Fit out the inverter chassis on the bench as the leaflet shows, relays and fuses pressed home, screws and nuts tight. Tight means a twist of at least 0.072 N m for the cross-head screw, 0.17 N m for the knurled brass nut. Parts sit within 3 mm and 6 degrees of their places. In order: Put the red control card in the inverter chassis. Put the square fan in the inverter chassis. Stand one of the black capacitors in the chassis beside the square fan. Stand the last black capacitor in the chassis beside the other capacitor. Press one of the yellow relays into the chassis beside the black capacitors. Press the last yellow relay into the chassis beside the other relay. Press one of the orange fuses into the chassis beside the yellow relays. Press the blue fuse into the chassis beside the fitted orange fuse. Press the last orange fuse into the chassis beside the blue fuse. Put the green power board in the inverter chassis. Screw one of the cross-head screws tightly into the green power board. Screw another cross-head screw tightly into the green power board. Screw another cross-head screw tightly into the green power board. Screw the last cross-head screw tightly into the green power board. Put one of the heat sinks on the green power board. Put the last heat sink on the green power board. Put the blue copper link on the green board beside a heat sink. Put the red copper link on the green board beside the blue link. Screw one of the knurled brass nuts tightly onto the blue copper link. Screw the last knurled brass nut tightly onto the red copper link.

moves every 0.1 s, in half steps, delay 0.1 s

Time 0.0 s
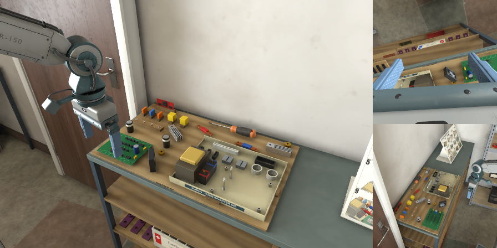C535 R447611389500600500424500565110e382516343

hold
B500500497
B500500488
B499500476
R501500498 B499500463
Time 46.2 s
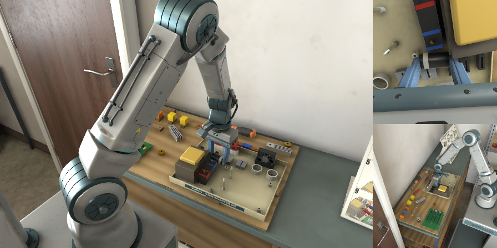C535 R526663434500600500422500562047e501535386

R500468500
R499486502
hold
hold
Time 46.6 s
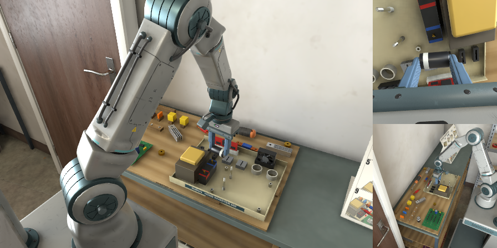C535 R526656434500600500422500562047e498531383

hold
R500478500
R500458500500496500500
R497450498500480500500
R492458498500460500500
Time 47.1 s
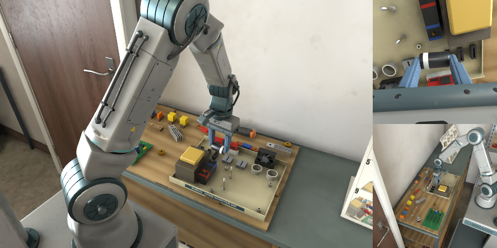C535 R526652434500600500421500561047e496529381

R485470498500436500500
R476480497500416500500e502492471
R477490495500406500500
R483496497502404501500
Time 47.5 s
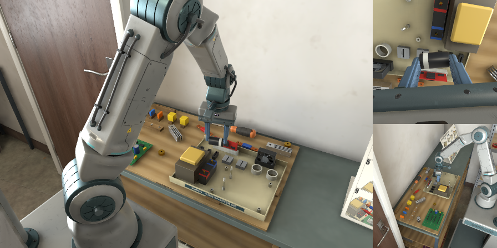C535 R523645433500600500402500521047e494527375

R483498497499404502500
R482498496500404500500
R478498494500404500500
R478498494500406500500
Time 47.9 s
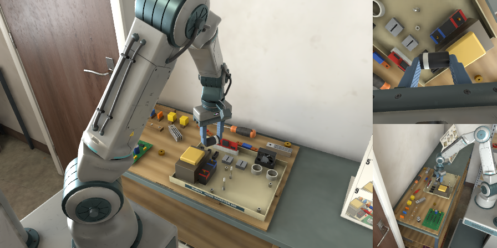C535 R519644432500600500418500443047e497527369

R476498493500406500500e520506475
R476500493500404500500e523508474
R475500492500404500500
R474500493499404502500
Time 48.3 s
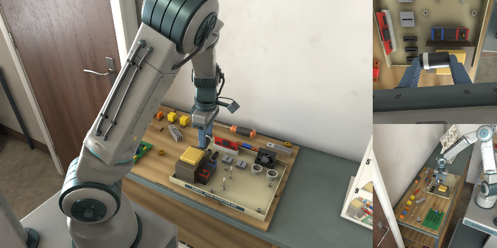C535 R514644430500600500475500403047e501528364

R475500494499404502500
R477502495502404501500
R480502495502404501500
R480502495500404500500
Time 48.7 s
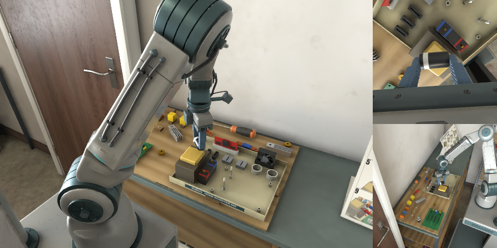C535 R510644430500600500537500407047e505530361

R480502497500406500500
R480504497500410500500
R480508495500420500500e538530488
R480512495500434500500
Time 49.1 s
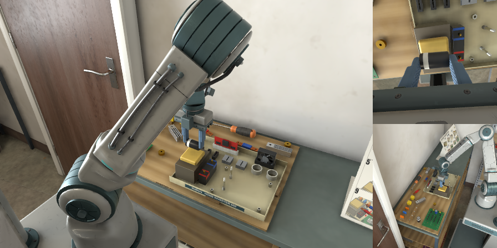C535 R505644429500600500588500453047e512535357

R488514497500454500500
R496512500500472500500
R500508500500486500500
hold
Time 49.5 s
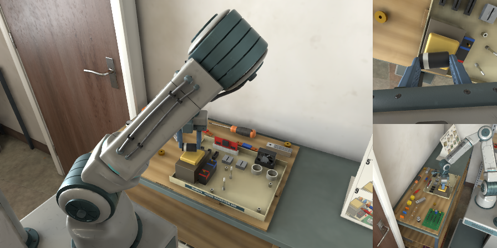C535 R502647429501600500599499489047e517540356

hold
hold
R500504500
R500508500
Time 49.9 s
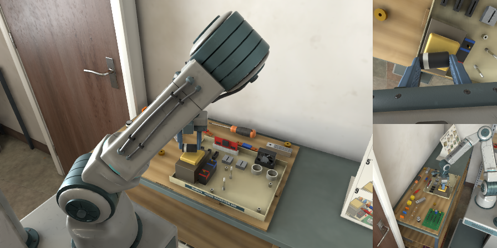C535 R502648429501600500600499491047e518540356

R498510499
R498508499
hold
hold
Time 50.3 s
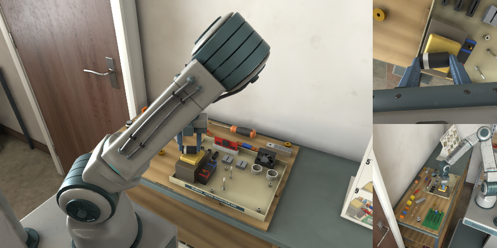C535 R502649429501600500600499491047e518541357

R500500500
hold
R500500500500500500517
hold
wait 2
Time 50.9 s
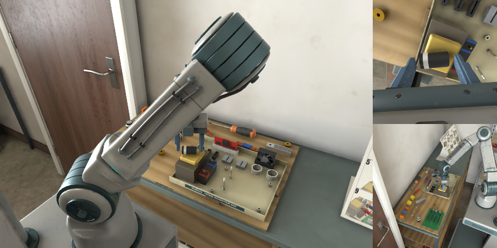C535 R502649429501600500600499491064e518541358

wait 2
R500488500500508500500
R500478500500520500500
R500480500500542500500
R502490501500564500500
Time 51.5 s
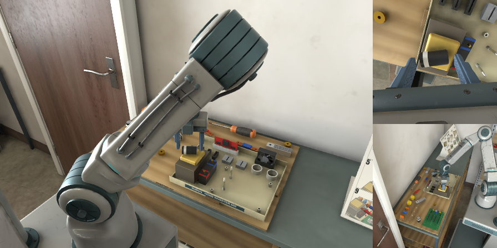C535 R502647429501600500599499484064e517539357

R501496503500580500500
R499496502500588500500
R498494499500592500500
R498494499500592500500
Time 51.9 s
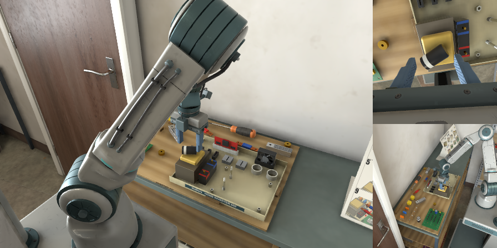C535 R502646429500600500575499434064e508532359

R501496498500584500500
R503496499500574500500
R503496499500560500500
R500498500500544500500
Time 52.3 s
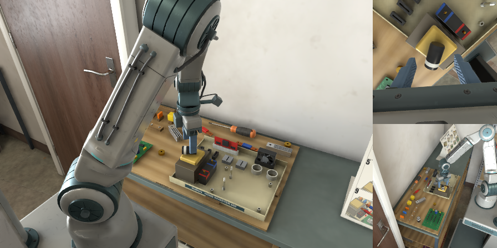C535 R502645428500600500521500402064e499527363

R500498500500532500500
R499498502501524498479
R497498501501514491500
R496500500499504483500
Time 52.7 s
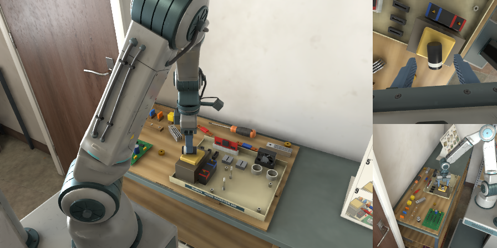C535 R502644428500600500494500400049e495525364

R493502500497500475500
R491502499496500467500
R491500499497500463500
R490498501497500463500
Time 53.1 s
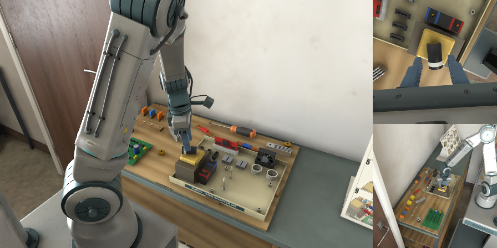C535 R501644428518598498492499400043e486521370

R490498501497500463500
R493498500497500463500
R491498499497500463500
R493500500497500463500
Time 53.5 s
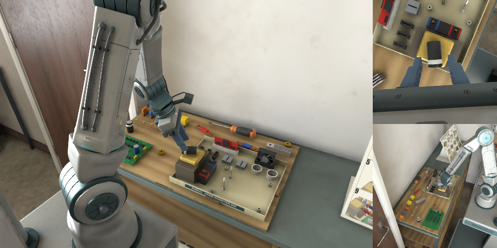C535 R499644428544590496492499400043e478521378

R496502500497500463500
R496502500497500463500e506530562
R495500501497500463500
R496500502499500464500
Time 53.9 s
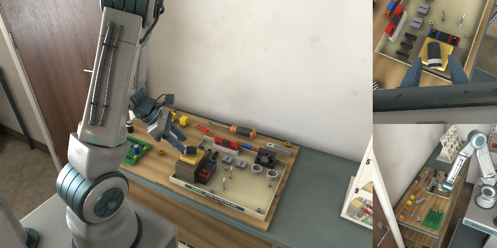C535 R498644428567574494492499400043e478525390

R499502502499500464500
R500504500497500463500
R500504500497500463500
R500504500497500463500
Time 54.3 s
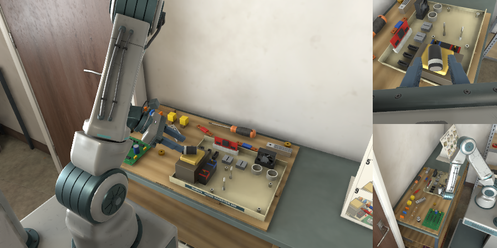C535 R497644428584553493492500400043e476534406

R500504500497502463500
R501506498497502463500
R504506498497500463500
R503506499496498465500e464564560
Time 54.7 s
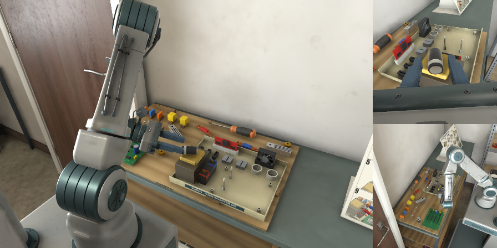C535 R497645428596528491491500400043e472547422

R503506499497500470500e452554548
R502506501497500475500e447544538
R503504499499500483500e455530524
R502502501500500488500
